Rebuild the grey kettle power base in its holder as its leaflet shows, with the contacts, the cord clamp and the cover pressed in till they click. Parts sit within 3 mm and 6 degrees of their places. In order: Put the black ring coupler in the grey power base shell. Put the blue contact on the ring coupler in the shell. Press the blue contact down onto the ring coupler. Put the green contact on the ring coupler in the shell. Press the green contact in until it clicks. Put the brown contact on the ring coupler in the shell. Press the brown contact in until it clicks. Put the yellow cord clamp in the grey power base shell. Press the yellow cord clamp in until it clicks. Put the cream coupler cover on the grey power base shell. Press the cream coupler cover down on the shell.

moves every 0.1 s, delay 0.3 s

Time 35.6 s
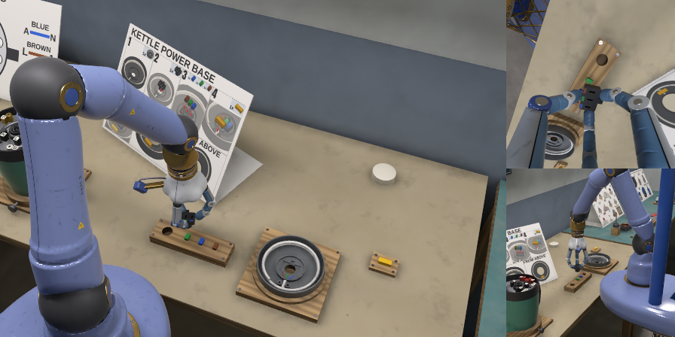C548 R468759445500600501537499593030t500477646i521512646m480508645e430636405

R528499490500505499500
R529500489500506499500
R529500490500506499500
R529499490501506500500
R529499490501506500500
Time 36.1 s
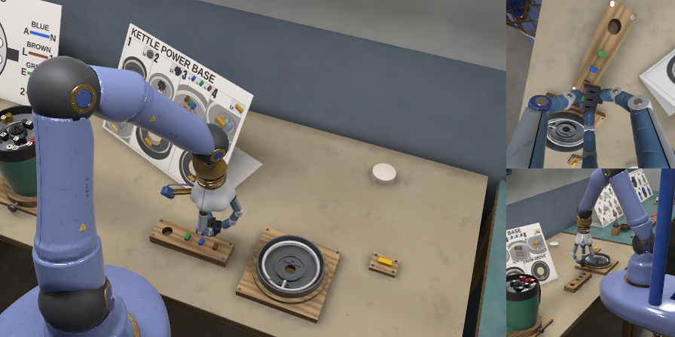C548 R483759439501600502547498588030t500477646i521512646m480508645e435637407

R529499489500506499500
R528499490500506499500
R527500489501506500500
R526500490501505500500
R525499490500505499500
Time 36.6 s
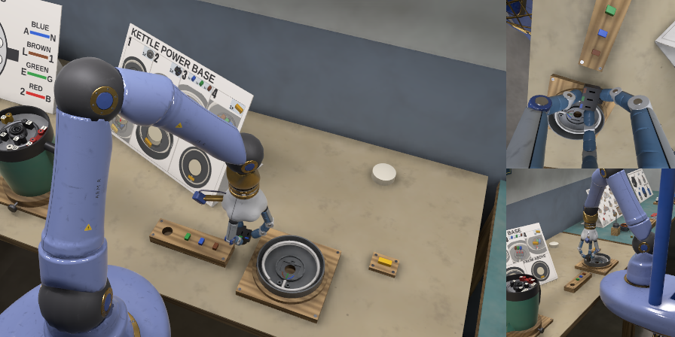C548 R500758433501600503557497582030t500477646i521512646m480508645e444640409

R524499491500505499500
R523500491501505499500e512507506
R522501492501504499500
R520502493500503500500
R518505493
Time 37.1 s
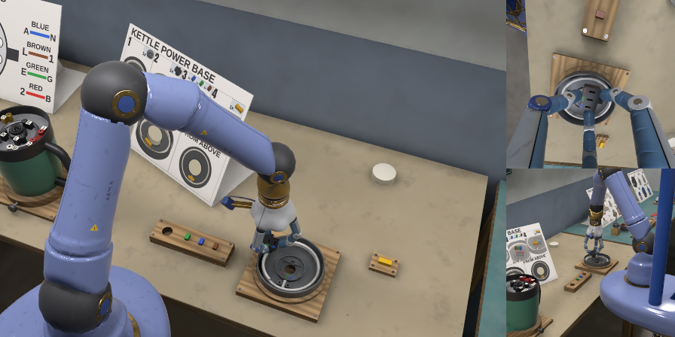C548 R513758427502600504565496576030t500477646i521512646m480508645e451643411

R514509494
R508513497
R504516499
R501516500
R500515500
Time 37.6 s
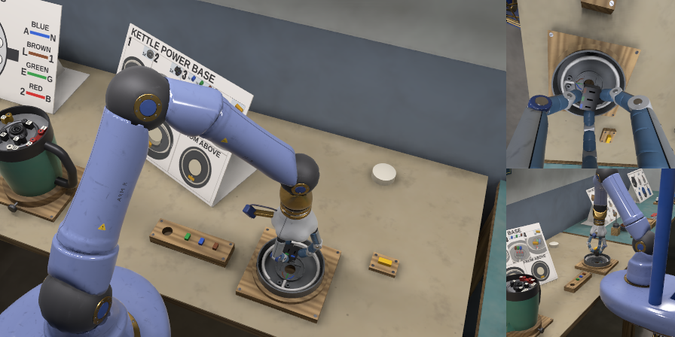C548 R522761424501600504567496574030t500477646i521512646m480508645e458646413

R500509500
hold
hold
hold
hold
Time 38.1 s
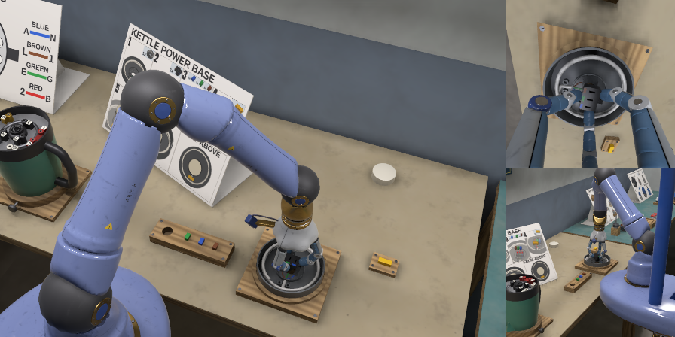C548 R522769424502600504567496574030t500477646i521512646m481508645e462650415

R501501500500499500500
R501503500500498501500
R502504500499497502500
R501504500499497502500
R500504500
R500503500
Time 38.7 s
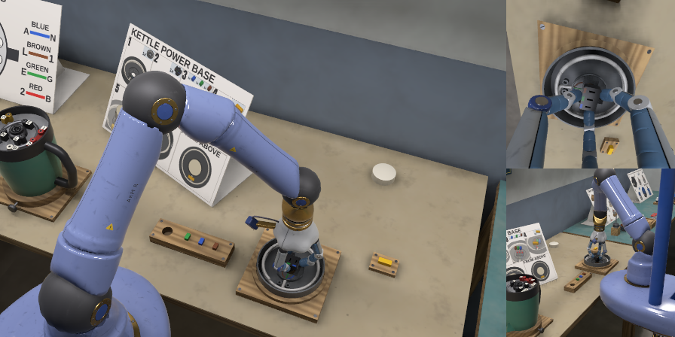C548 R523770424500600504565497576030t500477646i521512646m481508645e463651416

R500502500
hold
hold
hold
R500500500
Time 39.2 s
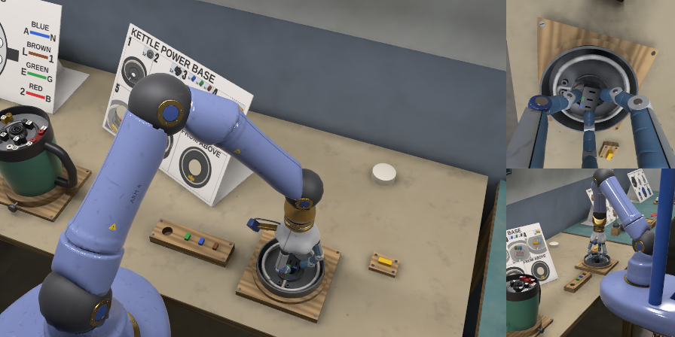C548 R523771424499600503564498577030t500477646i521512646m481508645e464652416

R500501500
R500503500
R500503500
R500503500
R500502500
R500502500
hold
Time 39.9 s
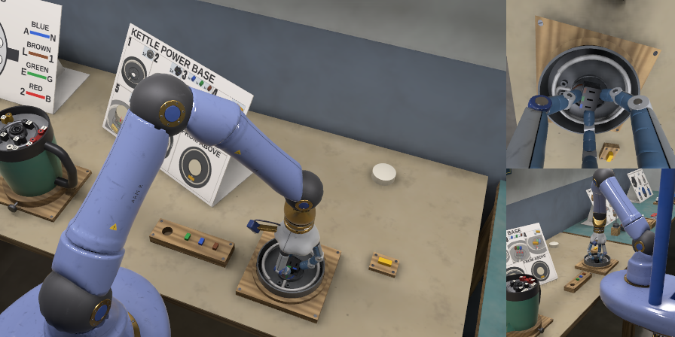C548 R523773424499600503564498577030t500477646i521512646m481508645e465653417

R500501500
hold
hold
Ri497497499
hold
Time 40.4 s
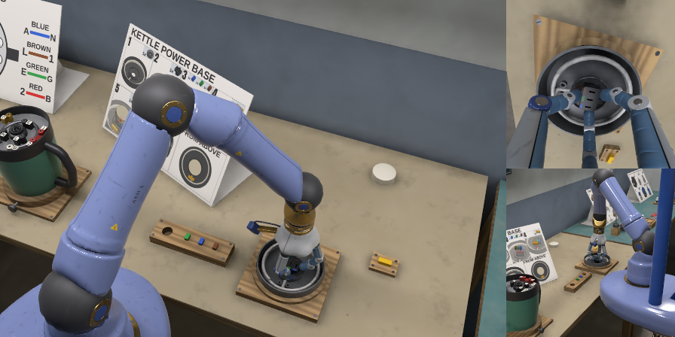C548 R523774424499600503564498577030t500477646i521512646m481508645e466653417

hold
hold
R500501499
R500502499m501500500
R500502500i497498499
hold
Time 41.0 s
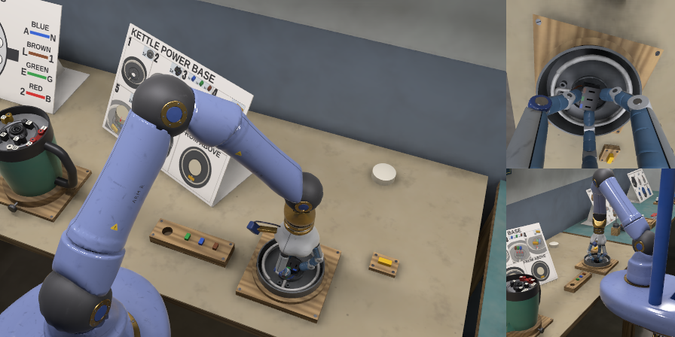C548 R523774424499600503564498577030t500477646i521511646m481508645e466653417

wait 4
R500500500
R500501500
hold
R500501500
Ri496499498
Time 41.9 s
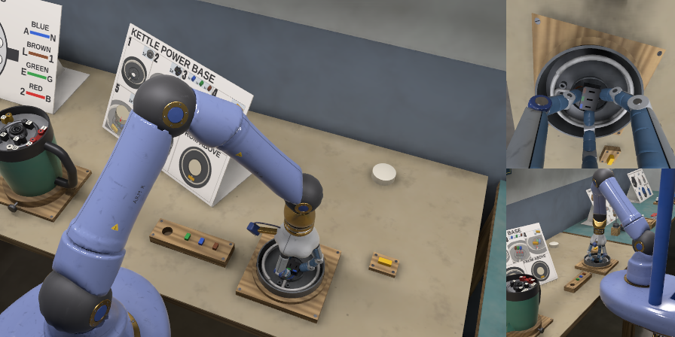C548 R523774424499600503564498577030t500477646i521511646m480509645e466654417

hold
Ri496498498
Rm502499500
hold
Rt500502499
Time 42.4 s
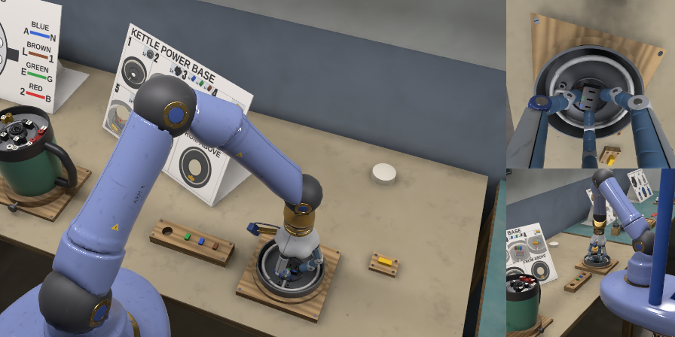C548 R523775424499600503564498577029t500477646i521512646m481508645e466654417

Rm502499499
Ri497498499m501500499
Rt500501500m501500500
Ri499500500m501500500
Rt500499500i501500500m500500501
Rt500499500i501501500m499501500
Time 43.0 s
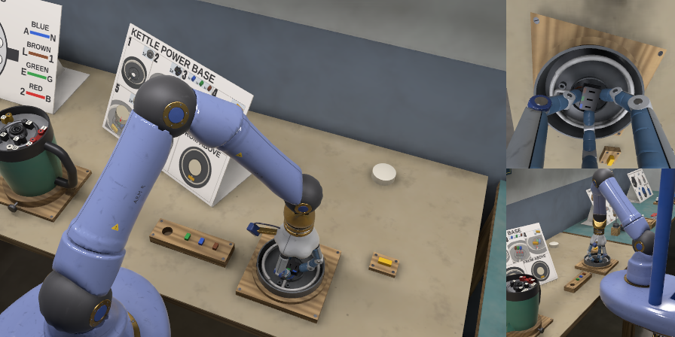C548 R523775424499600503564498577029t500477646i521511646m481508645e466654417

Rt500498500i502501500m498501500
Rt500498500m497502500
hold
Rm497502501
Rm496502502
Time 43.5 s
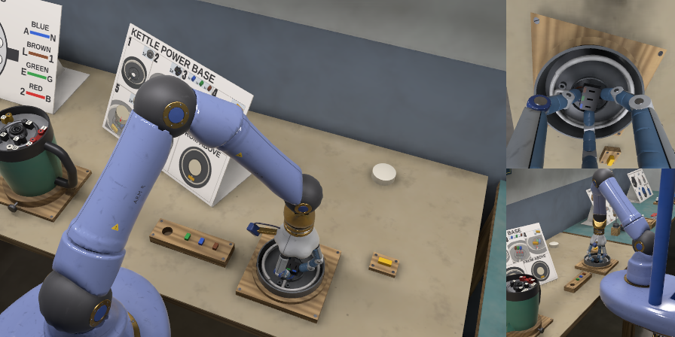C548 R523775424499600503564498577033t500474646i523512646m480508644e466654417

R500500500
hold
Rm496502501
hold
R500500500
R500497500m496502502
R501494500m496502502
R500492500t500499500
R500491500i500501500m500502500
R500492500t500498500i501501500m500502500
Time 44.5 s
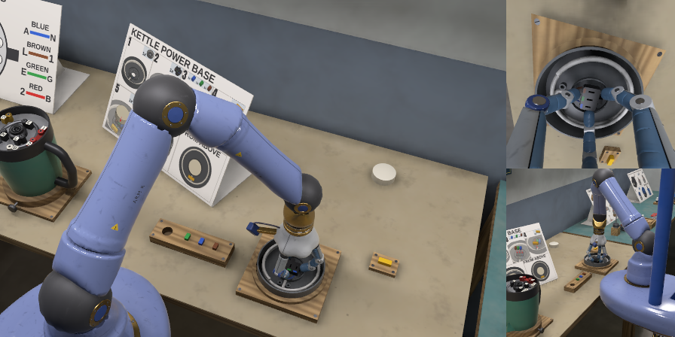C548 R523774424499600503564498577037t500474646i524513646m476511646e465653417

R500493500m500502500
R500496500
Rm500501500
Ri500501500
hold
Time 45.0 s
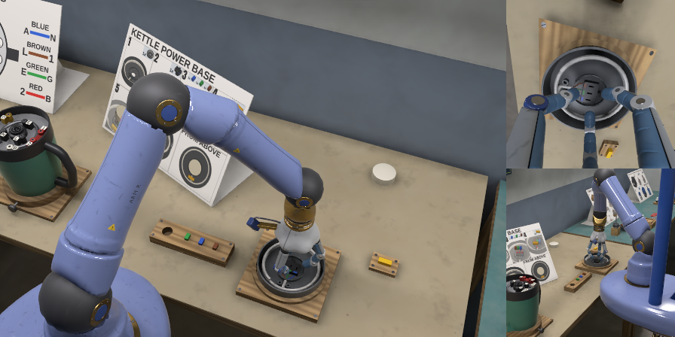C548 R523770424499600503564498577040t500472646i524513646m476513646e464651416

hold
R500493500t500501500i498499500m502499500
R499487500t500504499i494496498m507497498
R496486501500504501500t500501500i499499500m502499500
R493488503500508501500t500499501i502501501m498501501
R489492504500510500500t500498501m496502501e486496503
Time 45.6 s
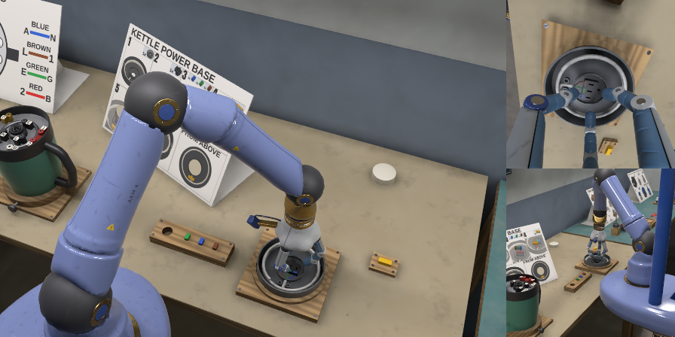C548 R523767424499600503564498577036t500473646i522513646m478513646e462650415

R485495504499511500500
R483497505499511500500
R482499506500512500500
R480500507500513500500
R479500507499514501500
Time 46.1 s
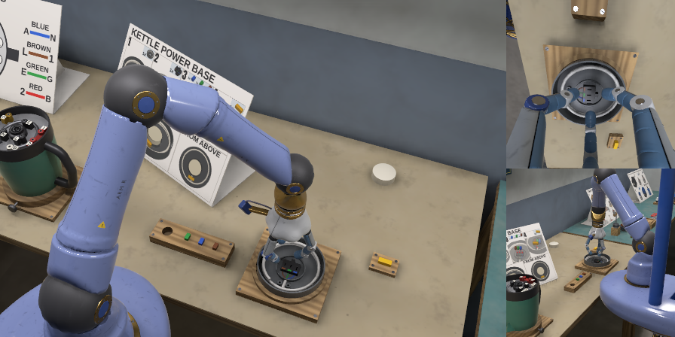C548 R516763426500600503577498564039t500472647i524514647m476514647e455647416

R478500507499515501500
R478500507500515500500
R477500508500515500500
R477500508500516501500
R476500508499516501500
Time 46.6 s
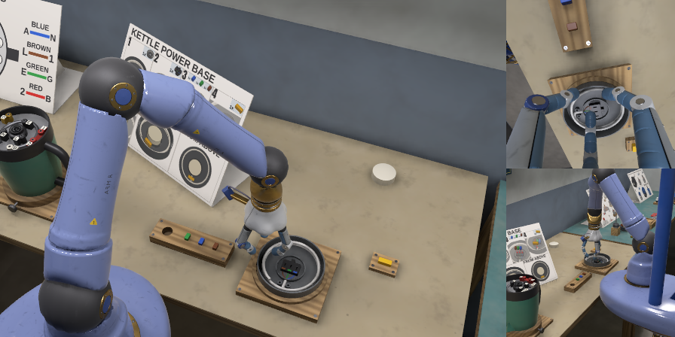C548 R504763430500600503592499540040t500472647i524514647m476514647e445645417

R475500508499516500500
R475500508500516500500e478499502
R476500508500516500500
R476500508499516501500
R477500507500515501500
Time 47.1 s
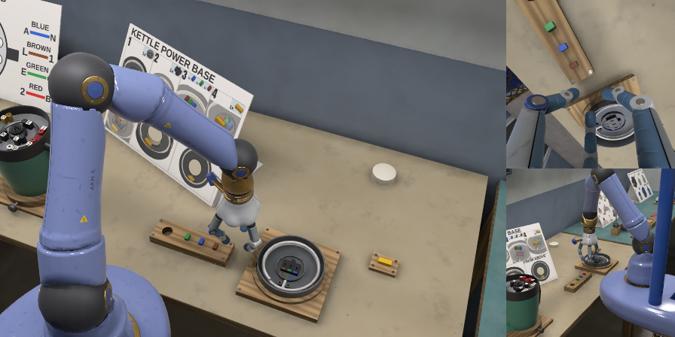C548 R491763435501600502600499510040t500472647i524514647m476514647e434643417

R478500507500515500500
R479500507499514500500
R480501506499513501500
R481502506500512501500
R484505505500511500500
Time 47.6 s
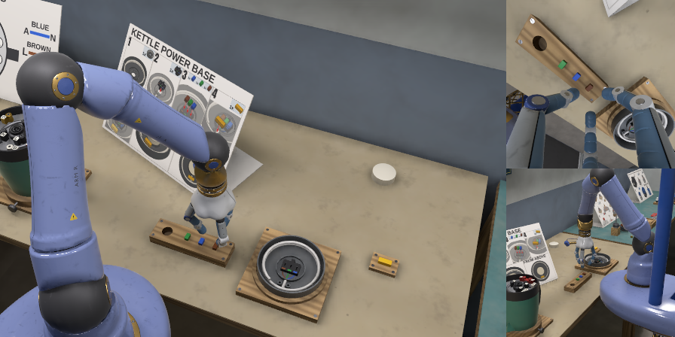C548 R478763439501600501598499480040t500472647i524514647m476514647e423643417

R487508504500510500500
R491511503500506500500
R496513501
R498513500
R500512500
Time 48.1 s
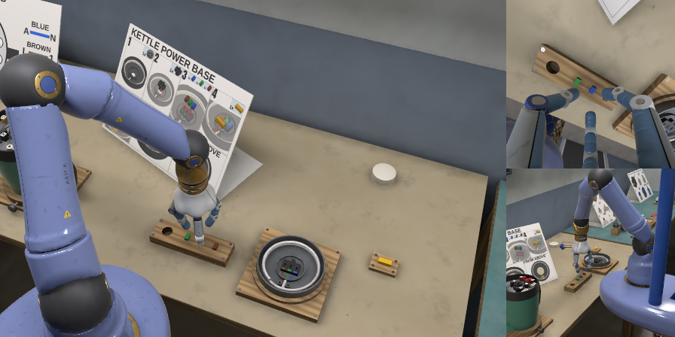C548 R470767442501600500592499462040t500472647i524514647m476514647e418645419

R500507500
hold
R500500500
hold
hold
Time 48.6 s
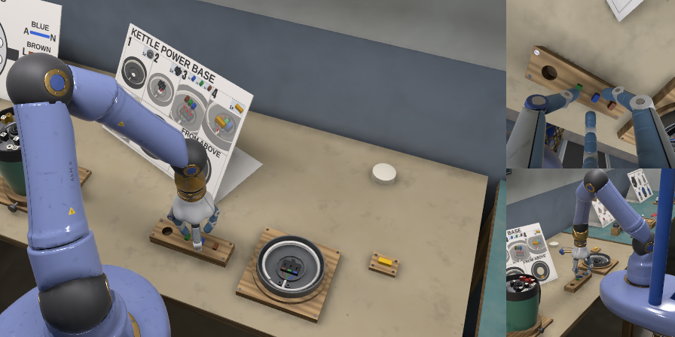C548 R470772442501600500592499462040t500472647i524514647m476514647e419647423

hold
Rt500496500i498499500m502499500
hold
Rt500496500
Rt500496500i498499500m502499500
Rt500496500i498499500m502499500
Rt500496500i498499500m502499500
Rt500495500i498499500m502499500
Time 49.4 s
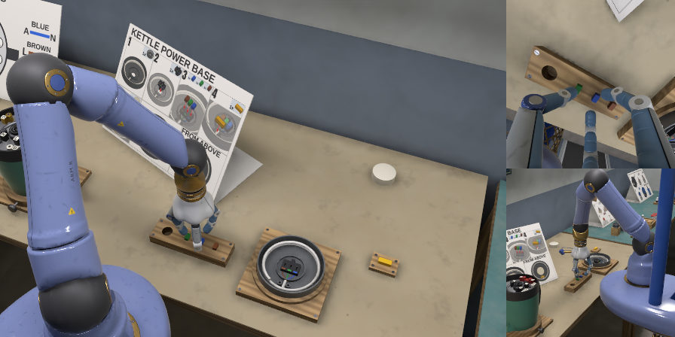C548 R470772442501600500592499462040t500468647i523513647m477513647e419647423

Rt500495500
Rt500495500
Rt500495500
Rt500495500
hold
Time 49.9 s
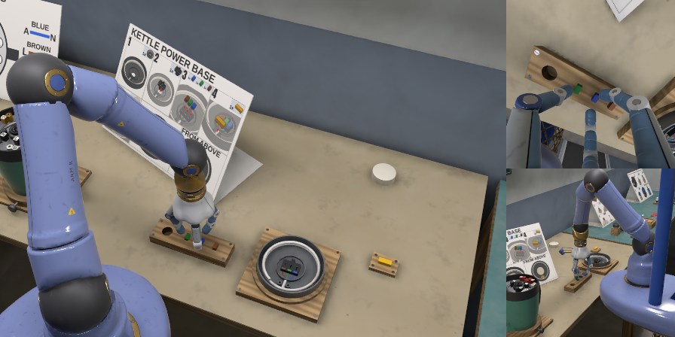C548 R470772442501600500592499462041t500460647i520512647m480511646e419647423

hold
R500501500
R501503501
R501504501
R501504501
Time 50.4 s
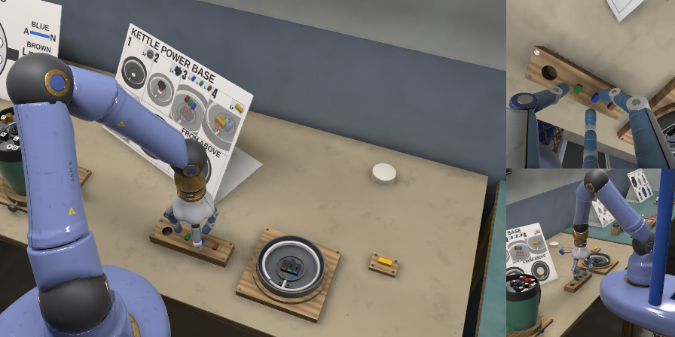C548 R470772442501600500592499462044t500455647i520511647m480511646e419648423

R500504500
R500504500
R500504500
R500503500
hold
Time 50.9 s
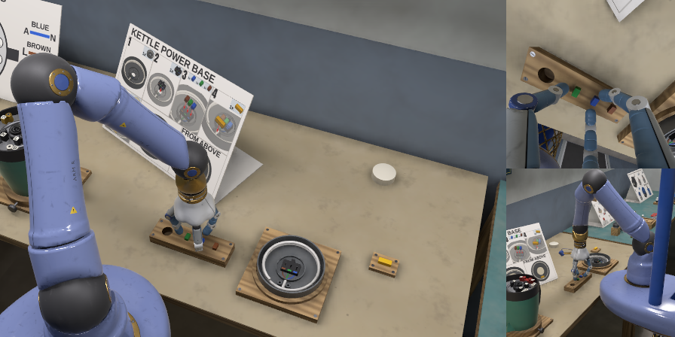C548 R470774442501600500592499462044t500455647i520511647m480511646e421649424

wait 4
Ri498499500m502499500
hold
hold
Ri498499500m502499500
hold
Ri498499500m502499500
hold
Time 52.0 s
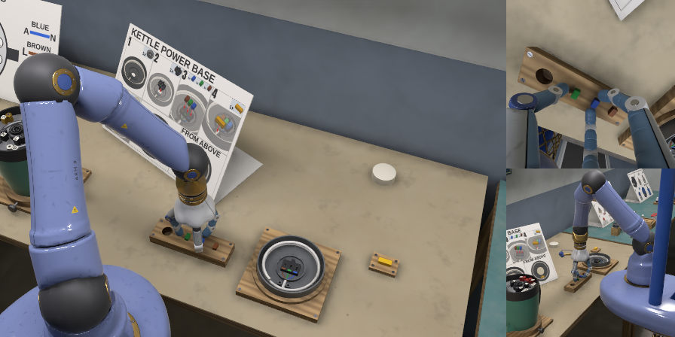C548 R470775442501600500592499462040t500455647i517510647m483510647e421649425

Ri498499500m502499500
hold
Ri498499500m502499500
Ri498499500
Rm502499500
Ri498498500
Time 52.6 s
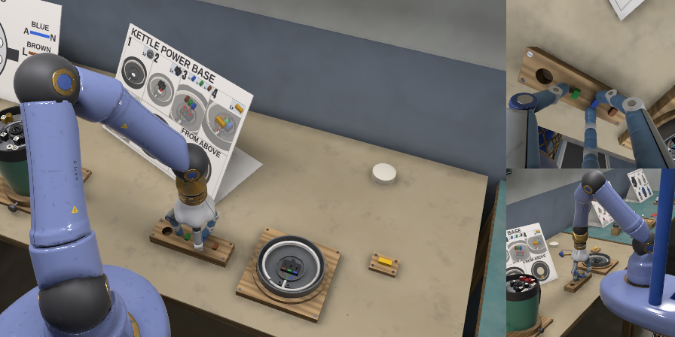C548 R470775442501600500592499462038t500455647i515509647m484509647e421649425

Ri497498499
R501499500m503499500
Ri496499499
R500498500i496499498m504500499
R500497500i497500499e497500500
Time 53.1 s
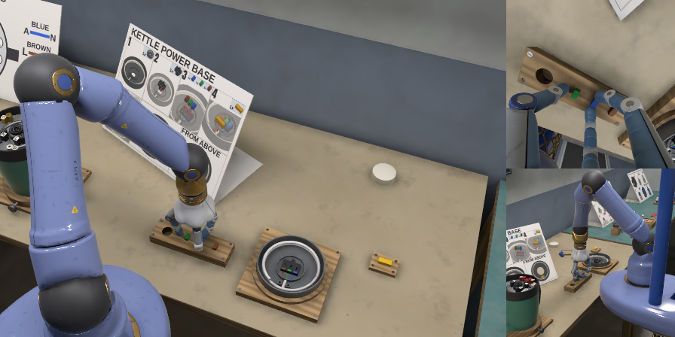C548 R470775442501600500592499462036t500455647i514507647m484508647e421649425

R500498499i497501499m505500498e497500500
R500498500e499500499
Re499500499
R500499500
hold
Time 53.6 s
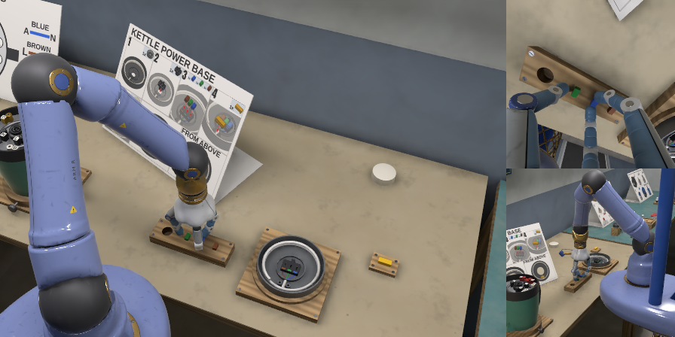C548 R470774442501600500592499462036t500455647i514508647m485509648e420649425

hold
hold
hold
R500498500
R500496500
R500495500
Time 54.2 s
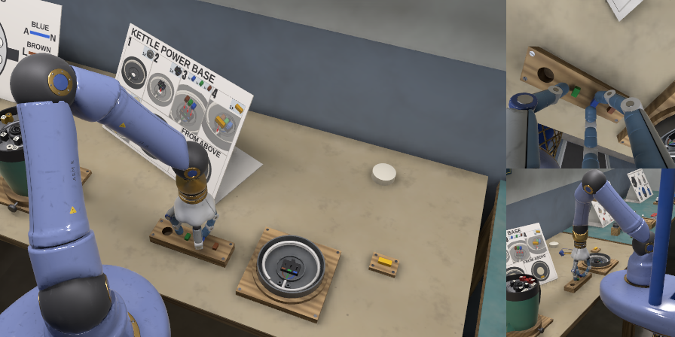C548 R470774442501600500592499462036t500455647i514508647m486509647e420649424

R500494500
R500494500
R500494500
R500495500
R500496500
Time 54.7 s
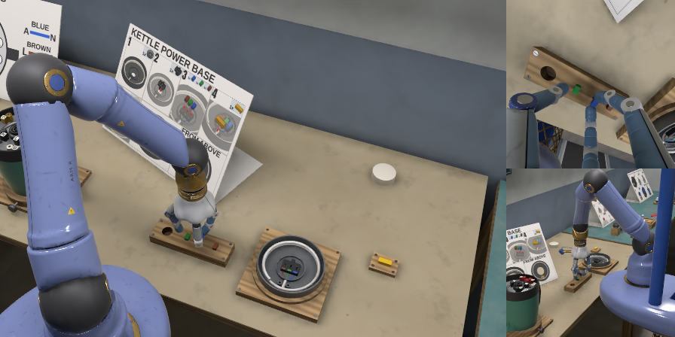C548 R470771442501600500592499462036t500455647i514508647m486509647e419648423

hold
hold
hold
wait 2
R500492499
R501485499
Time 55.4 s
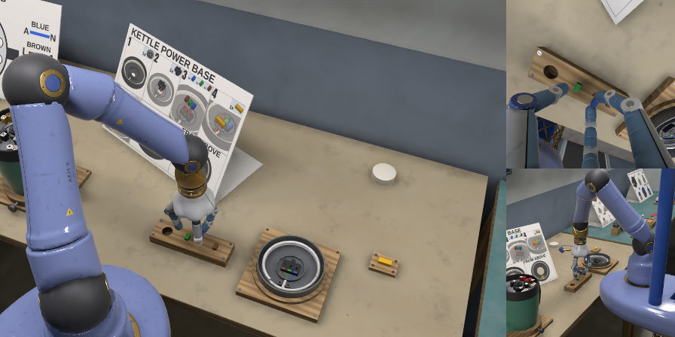C548 R470769442501600500592499462036t500455647i514508647m486509647e418647422

R503484498
R507486497
R513491496
R518495494
R521498493
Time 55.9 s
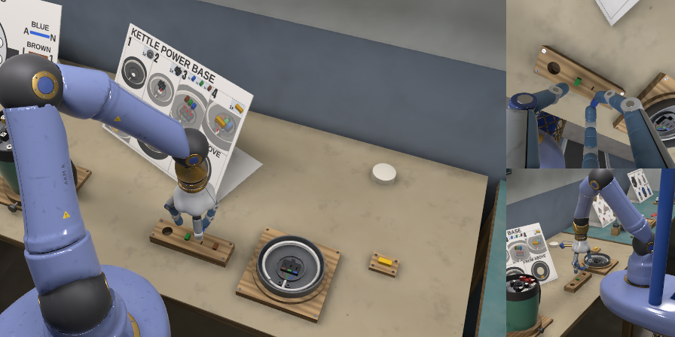C548 R472763441501600500592499462036t500455647i514508647m486509647e418644417

R523500493
R524500492
R525499491e515504508
R526499491e516505508
R527500491e518506507
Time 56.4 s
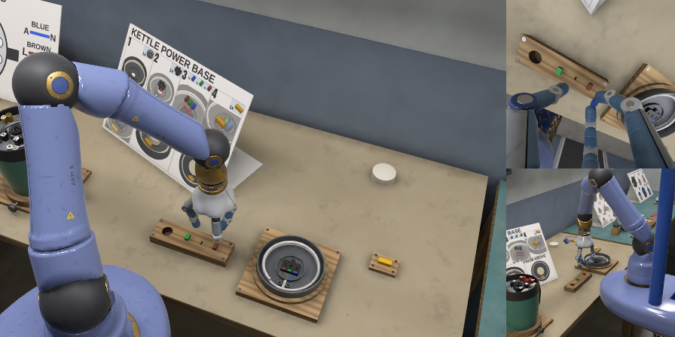C548 R483762437501600500592500462036t500455647i514508647m486509647e425644419

R528500491
R528500491
R528500490
R527499490
R526499491
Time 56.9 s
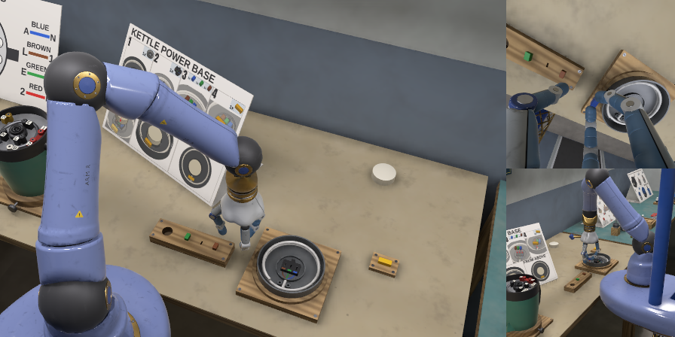C548 R499762432500600500592500462036t500455647i514508647m486509647e436647423

R525499491
R523499491
R523500492
R522501493
R519502494e514509504
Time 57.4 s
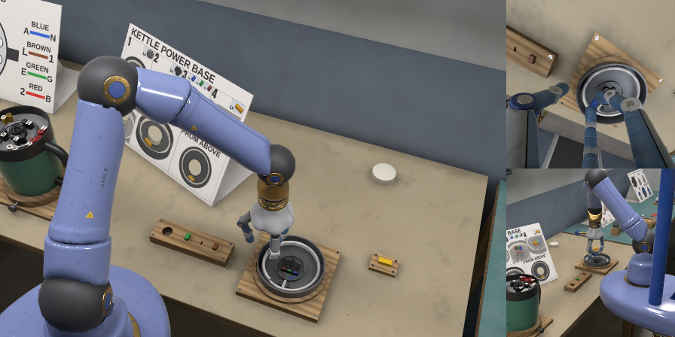C548 R513761426500600500592500462036t500455647i514508647m486509647e447650424

R514507495
R511511496
R506513497
R502514499
R500509500
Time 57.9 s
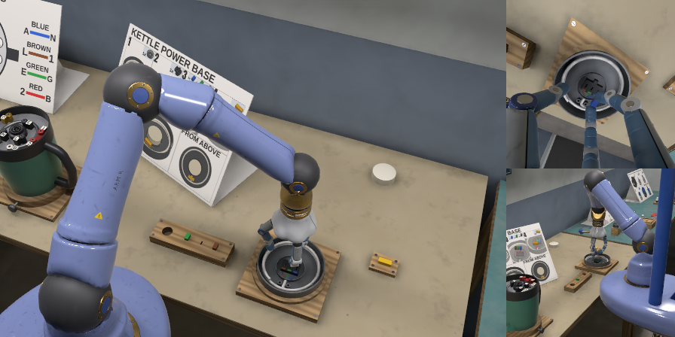C548 R522764423500600500592500462036t500455647i514508647m486509647e455655426

hold
hold
hold
hold
R500501500
hold
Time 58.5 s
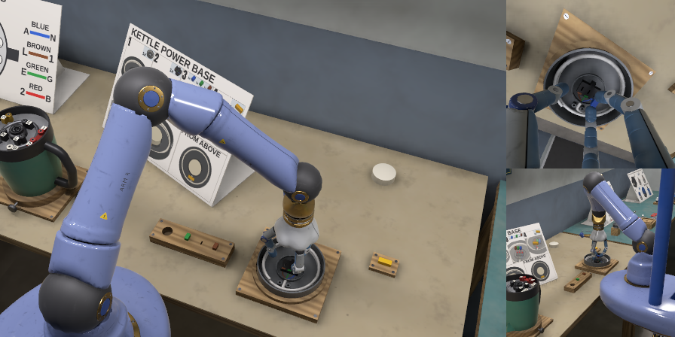C548 R523768423501600500592499462036t500455647i514508647m486509647e457657427

R501502500
R501502500
R500502500
hold
hold
R500500500
